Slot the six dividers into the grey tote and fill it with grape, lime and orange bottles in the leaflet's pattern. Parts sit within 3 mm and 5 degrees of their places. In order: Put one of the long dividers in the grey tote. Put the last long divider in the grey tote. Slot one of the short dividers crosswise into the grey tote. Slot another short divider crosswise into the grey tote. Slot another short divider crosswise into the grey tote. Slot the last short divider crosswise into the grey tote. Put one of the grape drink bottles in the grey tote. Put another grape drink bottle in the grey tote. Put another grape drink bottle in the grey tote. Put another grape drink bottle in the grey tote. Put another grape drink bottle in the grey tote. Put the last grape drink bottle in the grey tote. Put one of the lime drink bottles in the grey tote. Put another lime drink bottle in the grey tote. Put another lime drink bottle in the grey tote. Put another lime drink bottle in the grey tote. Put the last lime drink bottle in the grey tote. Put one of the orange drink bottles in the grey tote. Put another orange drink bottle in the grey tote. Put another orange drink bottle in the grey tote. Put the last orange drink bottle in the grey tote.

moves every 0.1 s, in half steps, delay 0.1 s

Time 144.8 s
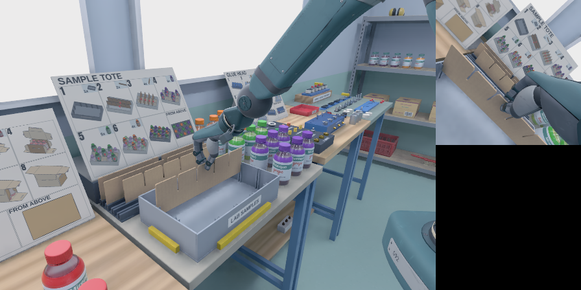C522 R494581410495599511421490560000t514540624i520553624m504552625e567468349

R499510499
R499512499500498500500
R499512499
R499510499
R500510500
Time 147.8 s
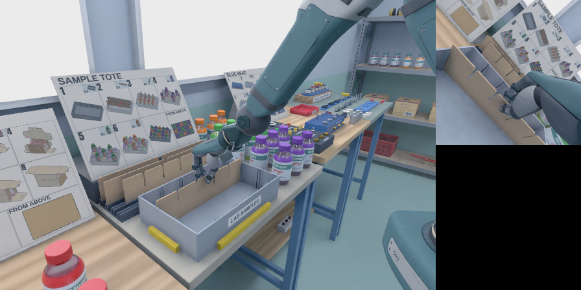C522 R493591410496599512420490559004t514537624i522556625m503555625e562472354

Rt501495500i499505500m501506500
Rt501498500i499502500
hold
hold
hold
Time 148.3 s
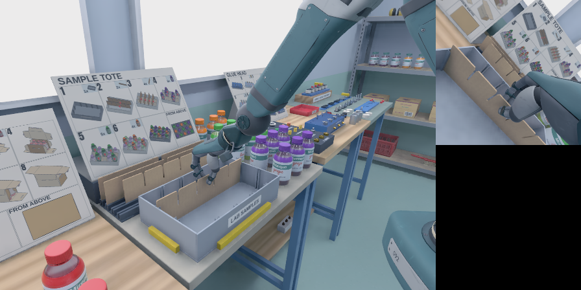C522 R493591410496599512420489559013t515533624i521561625m504561625e562472354

R500494500
R500488500
R500486500
R500486500
R499484501
R500484500
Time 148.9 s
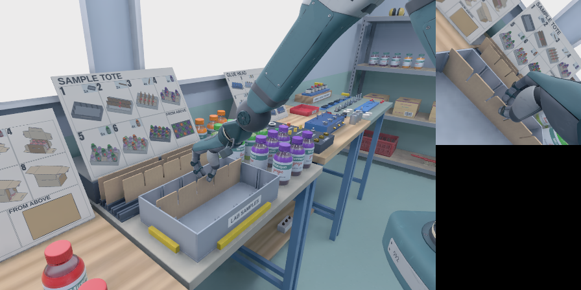C522 R493588410496599512420489559013t515533624i521561625m504561625e563471353

hold
R500498500
hold
hold
R499492501
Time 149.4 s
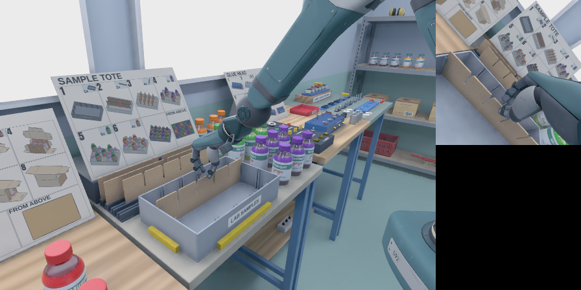C522 R493586410496599512420490559013t515533624i521561625m504561625e564470352

R496482504
R489474511
R479472518
R469480528499502501500
R461494534
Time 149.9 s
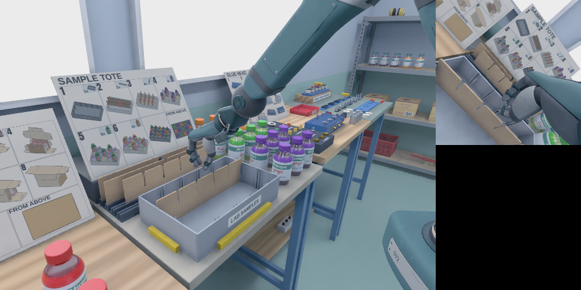C522 R490580413496599512420489559013t515533624i521561625m504561625e565469351

R456500538499502501500
R456500538500502503500
R458500537500502503500
R458500537500502503500
R458500537500502503500
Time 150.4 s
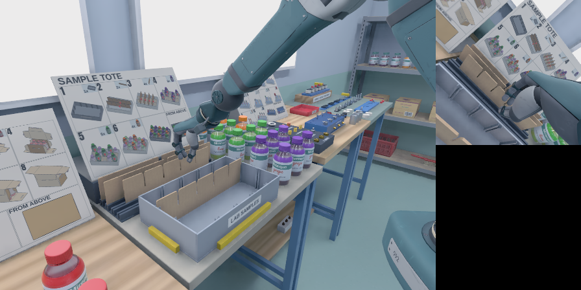C522 R478580423495599511421489561013t515533624i521561625m504561625e558475357

R458502537500502503500
R463508534
R468514530
R477516520
R487514510
